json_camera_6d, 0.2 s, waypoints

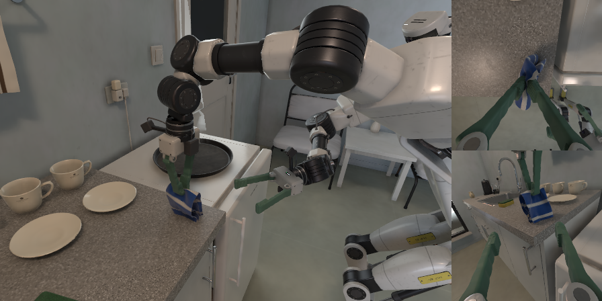R 66 128 760, -90 26 -36, -44 -42 79, 110. L -117 98 687, -6 88 46, 53 -36 77, 3. Camera 1412, 4 -89 -45
{"right": {"position": [0.066, 0.128, 0.760], "rotation": [-0.053, -0.871, -0.489, -0.441, -0.419, 0.794], "gripper": 0.110}, "left": {"position": [-0.117, 0.098, 0.687], "rotation": [-0.846, -0.290, 0.447, 0.529, -0.365, 0.766], "gripper": 0.003}}

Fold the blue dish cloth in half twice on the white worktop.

{"right": {"position": [0.066, 0.128, 0.760], "rotation": [-0.053, -0.871, -0.489, -0.441, -0.419, 0.794], "gripper": 0.110}, "left": {"position": [-0.144, 0.136, 0.660], "rotation": [-0.846, -0.293, 0.445, 0.529, -0.362, 0.768], "gripper": 0.001}}
